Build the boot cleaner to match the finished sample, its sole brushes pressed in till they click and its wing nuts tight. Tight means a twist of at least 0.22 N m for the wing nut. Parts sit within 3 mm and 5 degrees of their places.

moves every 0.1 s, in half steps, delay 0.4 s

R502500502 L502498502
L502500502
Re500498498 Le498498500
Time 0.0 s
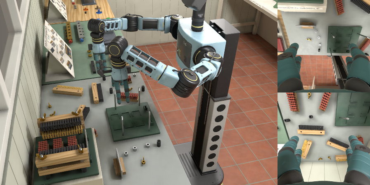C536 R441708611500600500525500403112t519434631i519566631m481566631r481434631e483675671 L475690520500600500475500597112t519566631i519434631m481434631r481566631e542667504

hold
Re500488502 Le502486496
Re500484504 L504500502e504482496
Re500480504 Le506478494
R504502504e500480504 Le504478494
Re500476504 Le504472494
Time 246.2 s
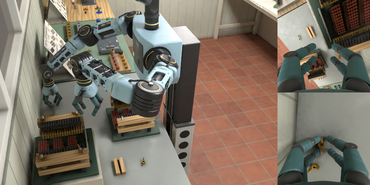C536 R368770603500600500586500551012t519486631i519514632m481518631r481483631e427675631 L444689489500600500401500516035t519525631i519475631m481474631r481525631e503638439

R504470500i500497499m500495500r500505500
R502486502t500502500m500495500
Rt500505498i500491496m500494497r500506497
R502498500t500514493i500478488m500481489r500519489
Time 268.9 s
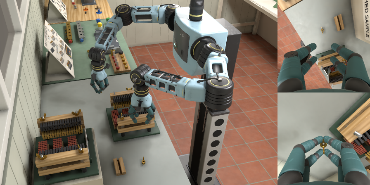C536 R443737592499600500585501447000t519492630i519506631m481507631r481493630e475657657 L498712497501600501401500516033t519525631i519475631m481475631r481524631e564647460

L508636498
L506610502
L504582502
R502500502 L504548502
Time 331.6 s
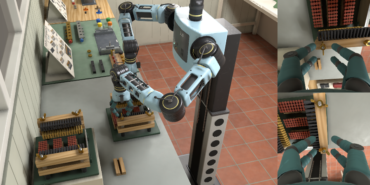C536 R485729596500600500474500597034t519474631i519525631m481525631r481475631e480658670 L474731536501600501598499518035t519525631i519474631m481475631r481526631e529682483

R522506504500416498500
hold
hold
R504500500500496500500
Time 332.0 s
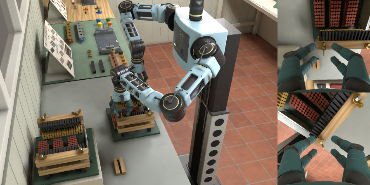C536 R493731597499600500416499554034t519474631i519525631m481525631r481475631e479656670 L474731536500600500598500521035t519525631i519474631m481475631r481526631e529682483

hold
hold
R504508500500504500500t500505500i500495500m500496500r500505500 L502508500500502500500t500496500i500505500m500504500r500495500
R504516498 L502516500498504500500
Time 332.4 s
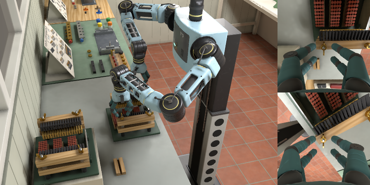C536 R495731598500600500404500529034t519474631i519525631m481525631r481475631e479656670 L474731536500600500598500521035t519525631i519474631m481475631r481526631e529682483

R504522500t500505500i500495500m500496500r500505500 L502522500498502500500t500496500i500505500m500504500r500495500
R504524500t500505500i500495500m500496500r500505500 L502524500t500496500i500505500m500504500r500495500
R502522500t500505500i500495500m500496500r500505500 L502522500t500496500i500505500m500504500r500495500
R502518500t500505500i500495500m500496500r500505500 L504518500t500496500i500505500m500504500r500495500
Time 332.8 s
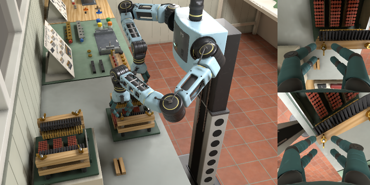C536 R495732598500600500404500529030t519477631i519523631m481523631r481477631e479656669 L474732536500600500598500520030t519523631i519477631m481477631r481524631e529682483

R502512500t500505500i500495500m500496500r500505500 L504512500t500496500i500505500m500504500r500495500
Rt500505500i500495500m500496500r500505500 Lt500496500i500505500m500504500r500495500
Rt500505500i500495500m500496500r500505500 L502502500t500496500i500505500m500504500r500495500
R502500500500508500500t500505500i500495500m500496500r500505500 L502500500500506500500t500496500i500505500m500504500r500495500
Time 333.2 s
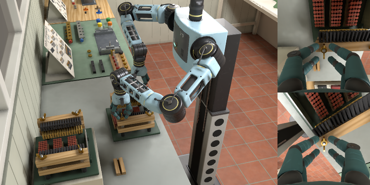C536 R495736597500600500405500530018t519483631i519517631m481519631r481483631e479658668 L473736536500600500598500520020t519518631i519482631m481481631r481518631e529684483

R502500500500548500500t500505500i500495500m500496500r500505500 L502500500500546500500t500496500i500505500m500504500r500495500
R502500500500594500500t500505500i500495500m500496500r500505500 L502500500500590500500t500496500i500505500m500504500r500495500e492480494
R502500502500630502500t500500499i500495500m500496501r500505500 L502500500500624500500t500496500i500501500m500504500r500499500
R502500502500644502500t500504498i500494497m500495498r500505498 L502500500500638500500t500496500i500500499m500504500
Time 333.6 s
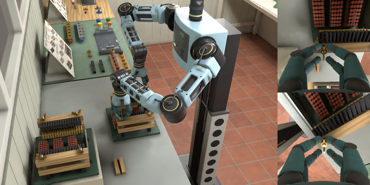C536 R495737597500600500405500530006t518489631i519511631m481514631r481488631e479659668 L474737536500600500598500520009t519513631i519488631m481486631r481512631e529684483

R502502502500648502500t500513493i500482490m500483491r500516491e506520508 L502500500500642500500t500495500m500504500
R504502500500648500500t500522489i500472482m500472483r500526483 L502498500500642500500t500498500m500504500
R504500500500648500500t500523486i500470479m500470480r500529479 L502498500500642500500t500497498i500507497m500504498r500492497
R504500500500648500500t500522487m500471481r500528480 L502498502500642500500t500490494i500522490m500516491r500479489
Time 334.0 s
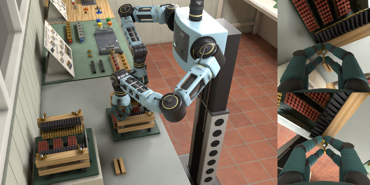C536 R495737597500600500433500574001t519491631i519508632m481512632r481494631e479661669 L474737536500600500595500469002t519508631i519490632m481490631r481510632e529682483

R504498502500648500500i500470479 L502498502500644500500t500482489i500532481m500527482r500468480
R504498502500650502500t500521488 L504498500498644500500t500480488i500534478m500530479r500467478e488474498
R506498500500650502500 L504498500498644500500i500532478
R506498500500650500500e508520504 L504496500498642500500
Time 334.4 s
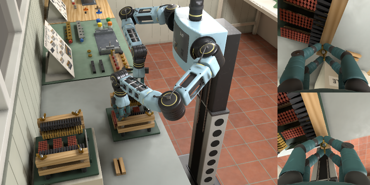C536 R495737597500600500514500599000t519493630i519507631m481509630r481495630e481665670 L473738536500600500541500409000t519506630i519489631m481493631r481510632e528679481

R506498500500648500500 L504496500500642500500
R506498500500648500500 L504496500500642500500
R506498500500648500500 L504496498500642500500
R506498498500648502500 L504496498500642500500
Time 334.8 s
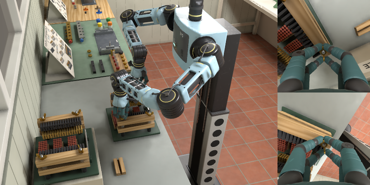C536 R495738598500600500585500553000t518493630i519506631m481509630r481495630e483670672 L473738536500600500460500408000t519505630i519491631m481494630r481508631e526675481

R506498498500648500500 L504496498500644500500
R506498498500644500500e510522502 L504498498500638500500
R506498498498614500500 L504498498500610502500
R506498498500582502500 L502496498500578502500
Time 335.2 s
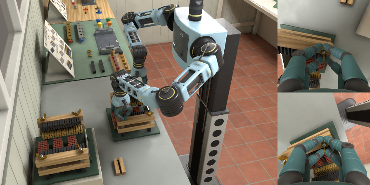C536 R495738598500600500595500470000t518493630i519506631m481509630r481495630e484674673 L473738536500600500405500468000t519505630i519491631m481494630r481508631e526672480

R506498496500556500500e518536500 L502496498500554502500
R504498494500544500500e548582498 L502496498500544500500e494488502
R504498494498542500500e578618492 L502496498500540500500
R504498496498542502500e598628482 L502496504500542500500e486468504
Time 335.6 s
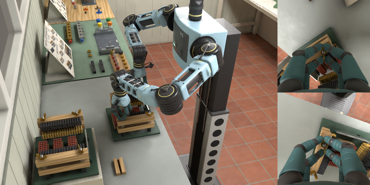C536 R495738598500600500547500412000t518493630i519506631m481509630r481495630e486678673 L474738536500600500409500540000t519505630i519491631m481494630r481508631e525670480

R504498498500540502500e598614474 L502498502500540502500e470410512
R504500498500530500500 L502496498e468402514
R504500498500516500500e538540482 L502496496e480428510
hold
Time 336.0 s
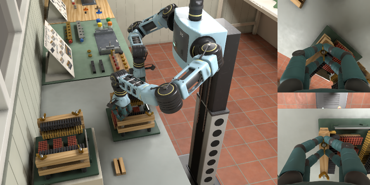C536 R495738598500600500521500402000t518493630i519506630m481509630r481495630e493689673 L474738536500600500423500563000t519505630i519491631m481494630r481508631e525669480

hold
L502496496500500500500
hold
hold
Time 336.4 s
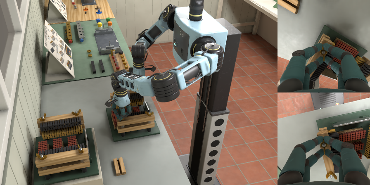C536 R495738598500600500505500400000t518493630i519506630m481509630r481495630e506703671 L474738536500600500433500574000t519505630i519491631m481494630r481508631e521656481

hold
R504498498t500511495i500483491m500485492r500515492 Lt500490495i500518491m500516491r500483491
R504498498500496500500t500499500i500499500m500501500r500501500 L502496498500496500500t501500500i500499500m500500499r500499500
R504498498500484500500t500498500i500502500m500502500r500498500 L502496498500482500500t500502500i500498500m500498500r500502500
R504498498500464500500t500496500i500504500m500504500r500496500 L502496498500464500500t500504500i500496500m500496500r500504500
R504498498500426500500t500490500i500511500m500511501r500488500 L502496498500426500500t499511500i500490500m500490500r500510500
R502498498500388500500t500484500i500519499m500514501r500481499e462464510 L502498498500388500500t499519500i500486500m500482500r500516500
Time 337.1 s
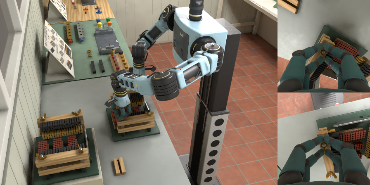C536 R495738598500600500505500400000t518493630i519507631m481509630r481495630e506704670 L474738536500600500433500574000t519505630i519491631m481494630r481508631e520655481

R502498500500364500500i500514500r500481499e448444514 L502498500500362500500t500519500r500513500
R500498500500354500500t500493500i500508500r500490500 L502500500500354500500t500509500m500491500
R500498502500352500500i500502500r500498500 L502498502500352500500t500501500m500498500e500502500
R502498502500350500500r500502501 L502498500500350500500t500497500
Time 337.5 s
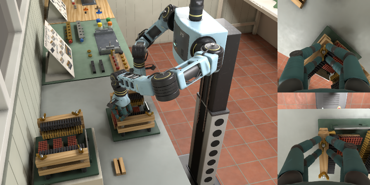C536 R495737597500600500532500405014t518484631i519515631m481517631r481485631e505702671 L474737536500600500416500554015t519514631i519484631m481486631r481515631e521656481

R502498502500350500500 L504498500500350500500
R502498502500350500500 L504498500500350500500
R502498500500350500500 L502500500500350500500e500508502
R502498500500350500500 L502500500500348500500
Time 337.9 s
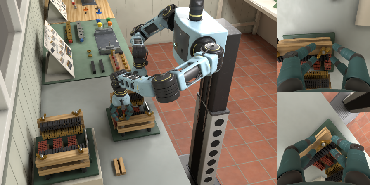C536 R495737597500600500592500461035t518475631i519525631m481525631r481473630e497694673 L473737536500600500404500472036t519527631i519475631m481474631r481525631e521657481

R502500500500350500500 L502500500500348500500
R502500502500350500500 L502500500500350500500e500504500
R502498500500350500500 L502498500502350500500
R502498500500350500500 L502498500500350500500
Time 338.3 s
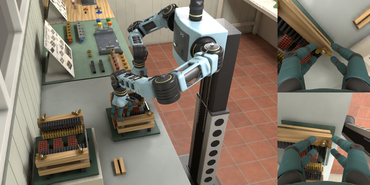C536 R495737597500600500588500547035t518475631i519525631m481525631r481474631e493688673 L474737536500600500460500408034t519525631i519475631m481475631r481526631e521658481

R502498500500350500500 L502498500500350500500
R502498500500350500500 L502500500500350500500e502512500
R502498500500350500500 L502500500500350502500
R502498500500350500500 L504500500500350502500e502508500
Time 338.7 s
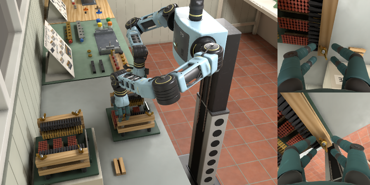C536 R495737597500600500520500598035t518475631i519525631m481525631r481474631e490683674 L473737536500600500546500411034t519525631i519475631m481475631r481526631e521659481

R502500500500350500500 L504500500500350502500
R502500500500350500500 L502498502502350502500
R502500500500350500500 L502498502502350500500e502510500
R500498500502350500500 L502498500500350500500
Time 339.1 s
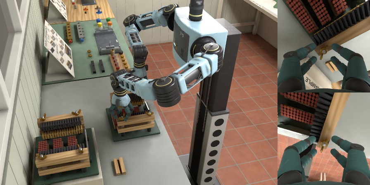C536 R495737597500600500437500578035t518475631i519525631m481525631r481474631e487678673 L474737536500600500598500479034t519525631i519475631m481475631r481526631e522661480

R502498502502350500500 L502498500500350500500
R502498502502350500500 L502500500500350500500e502510500
R502498500500350498500 L504500500500350502500
R502500500500356498500 L502498500500356502500
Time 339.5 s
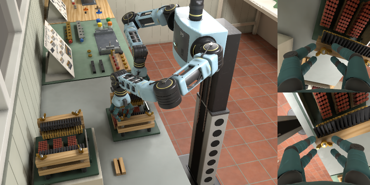C536 R495737597500600500400500501035t518475631i519525631m481525631r481474631e485674673 L474737536500600500579500562034t519525631i519475631m481475631r481526631e523663480

R502500500500388498500 L502498500500388500500
R502500500500424500500 L502500500500424500500
R502498500500452500500 L502500502500452500500
R502498500500464500500 L502498508500464500500e508538506
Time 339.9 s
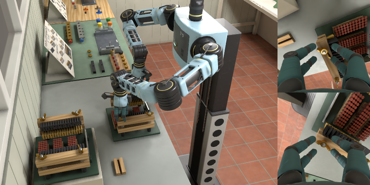C536 R495737597499600500427500431035t518475631i519525631m481525631r481474631e483670672 L474737536500600500513500599034t519525631i519475631m481475631r481526631e523665480

R502498502500466500500 L502498508500468502500e530608520
R502500502500466500500 L502498502500468500500e548648536
R502500500500468500500 L504502494500466500500e554652552
R502500500500468500500 L504502490498464500500e548630564
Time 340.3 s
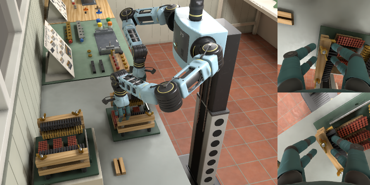C536 R495737597500600500476500403035t518475631i519525631m481525631r481474631e482667671 L473737536500600500457500591034t519525631i519475631m481475631r481526631e524666480

R502500500502470500500 L506504492498466500500e540604568
R502498500500478500500 L504504496498476500500e526568552
L504502498
hold
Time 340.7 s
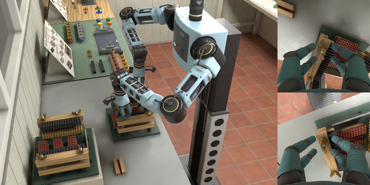C536 R495737597500600500496500400035t518475631i519525631m481525631r481474631e481666671 L473737537500600501441499581034t519525631i519475631m481475631r481526631e530686485

R502500500
hold
hold
hold
